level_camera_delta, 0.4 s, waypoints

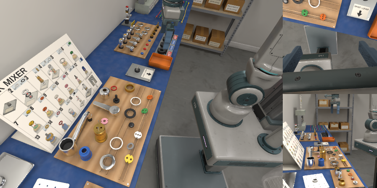R 117 308 572, 0 100 0, 1 0 100, 110. Camera 641, 6 75 66, 100 -9 0

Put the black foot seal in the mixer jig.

R495498494500504500461
